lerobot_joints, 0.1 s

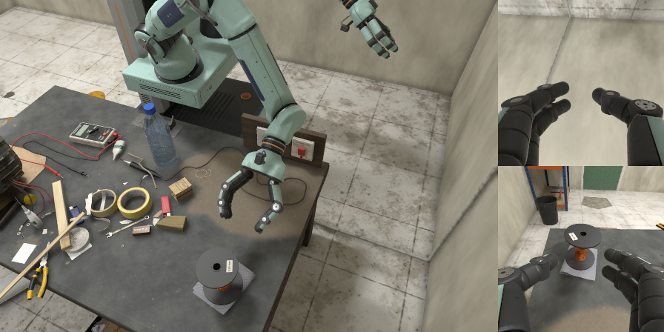R joints 9 42 -15 105 108 -76 79, 533 -641 553, -7 -87 -50, -100 8 -1, 70, tips 0 -47 176, 15 45 178, -15 45 178. L joints -50 41 -44 114 147 21 135, 737 52 673, 78 -24 -58, 8 96 -28, 34, tips 0 29 177, 15 -27 178, -15 -28 178. Torso joints 136. Camera 776 -1068 1305, -30 59 -75, 91 41 -4
{"right_j1.pos": 9.3, "right_j2.pos": 41.6, "right_j3.pos": -14.8, "right_j4.pos": 104.7, "right_j5.pos": 108.4, "right_j6.pos": -76.2, "right_j7.pos": 79.4, "right_grip.pos": 46, "right_thumb_x.pos": 0.0, "right_thumb_y.pos": -47.2, "right_thumb_z.pos": 176.2, "right_index_x.pos": 15.2, "right_index_y.pos": 45.3, "right_index_z.pos": 177.7, "right_middle_x.pos": -15.2, "right_middle_y.pos": 45.5, "right_middle_z.pos": 178.0, "left_j1.pos": -49.6, "left_j2.pos": 40.7, "left_j3.pos": -44.3, "left_j4.pos": 113.7, "left_j5.pos": 146.5, "left_j6.pos": 21.0, "left_j7.pos": 134.8, "left_grip.pos": 22, "left_thumb_x.pos": 0.0, "left_thumb_y.pos": 28.9, "left_thumb_z.pos": 176.7, "left_index_x.pos": 15.2, "left_index_y.pos": -27.5, "left_index_z.pos": 177.9, "left_middle_x.pos": -15.2, "left_middle_y.pos": -27.8, "left_middle_z.pos": 177.7, "t1.pos": 136.2}

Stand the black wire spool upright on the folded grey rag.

{"right_j1.pos": 7.3, "right_j2.pos": 39.1, "right_j3.pos": -14.9, "right_j4.pos": 105.2, "right_j5.pos": 111.4, "right_j6.pos": -78.0, "right_j7.pos": 77.4, "right_grip.pos": 46, "right_thumb_x.pos": 0.0, "right_thumb_y.pos": -47.5, "right_thumb_z.pos": 176.2, "right_index_x.pos": 15.2, "right_index_y.pos": 45.7, "right_index_z.pos": 177.8, "right_middle_x.pos": -15.2, "right_middle_y.pos": 45.8, "right_middle_z.pos": 178.0, "left_j1.pos": -49.6, "left_j2.pos": 40.7, "left_j3.pos": -44.3, "left_j4.pos": 113.7, "left_j5.pos": 146.5, "left_j6.pos": 21.0, "left_j7.pos": 134.8, "left_grip.pos": 22, "left_thumb_x.pos": 0.0, "left_thumb_y.pos": 29.7, "left_thumb_z.pos": 176.7, "left_index_x.pos": 15.2, "left_index_y.pos": -28.0, "left_index_z.pos": 177.7, "left_middle_x.pos": -15.2, "left_middle_y.pos": -28.1, "left_middle_z.pos": 177.8, "t1.pos": 136.1}
